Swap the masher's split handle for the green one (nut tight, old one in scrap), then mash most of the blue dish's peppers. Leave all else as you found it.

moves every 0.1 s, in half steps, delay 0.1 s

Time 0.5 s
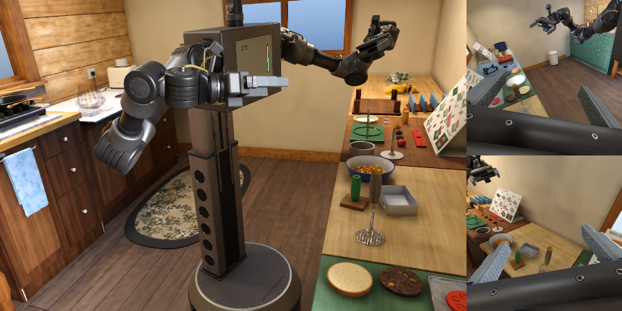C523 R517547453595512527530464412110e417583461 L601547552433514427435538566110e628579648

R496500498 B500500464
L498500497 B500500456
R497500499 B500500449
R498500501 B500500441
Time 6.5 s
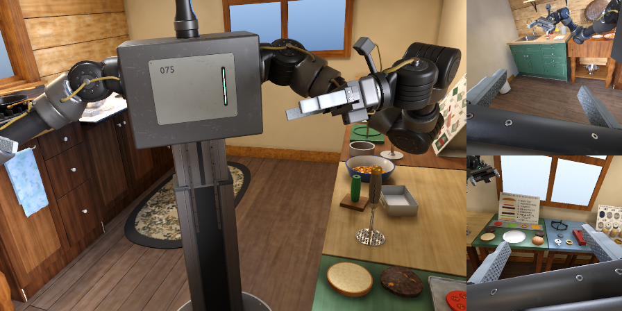C523 R398547378592512463469464412110e324583447 L525547405402514483490538592110e606579463

R501500502 B500500587
B500500588
B500500589
B500500588
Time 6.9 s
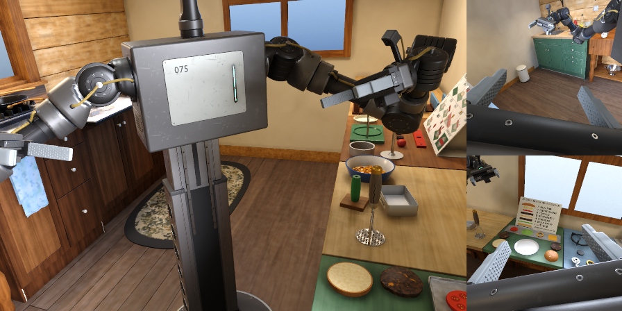C523 R429547367598512484489464407110e338583422 L547547421408514462470538587110e612579491

B500500589
B500500587
B500500586
B500500583
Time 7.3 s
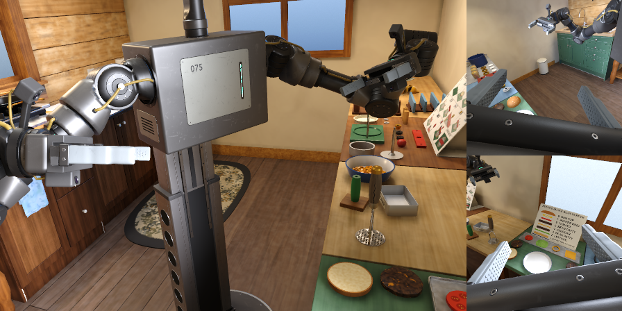C523 R466547363599512509513464408110e364583393 L566547445421514441449538577110e612579529

B500500580
B500500575
B500500571
B500500567
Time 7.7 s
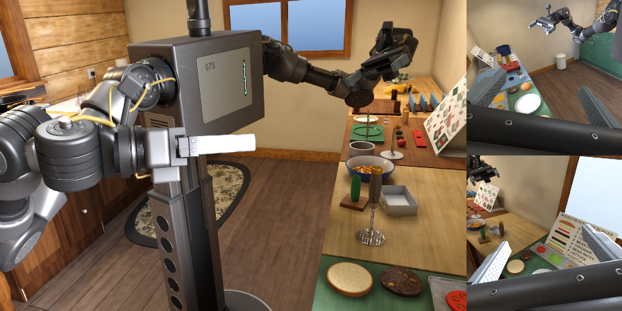C523 R499547367594512531533464413110e393583374 L578547470436514424433538564110e603579562

B500500561
B500500554
R497500499 B500500549
B500500543
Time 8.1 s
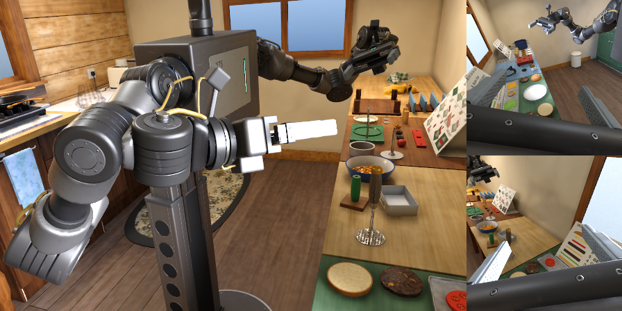C523 R522547375588512547548464420110e418583363 L583547490450514414423538551110e591579587

L499500498 B500500536
R499500498 B500500528
B500500521
L499498498 B500500514
